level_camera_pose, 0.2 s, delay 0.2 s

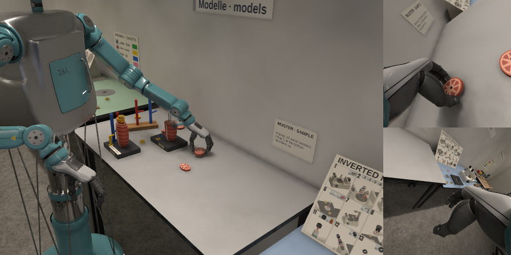R -301 574 777, 1 100 0, 97 -1 -24, 65, tips 15 7 125, 21 87 126, 4 87 125. L 46 724 1361, 1 100 0, -97 1 24, 46, tips 15 -12 124, 21 -73 125, 4 -73 125. Base. Camera 750, 0 41 91, 100 0 0
R425644444501600500597499476065t500500500i500500500m500500500 L511681590501600500403501524046t500500500i500500500m500500500 B500500500

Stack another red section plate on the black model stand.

Rt500501500i500499500 L512677590501600500403501523031t500485499i500509498m500506499
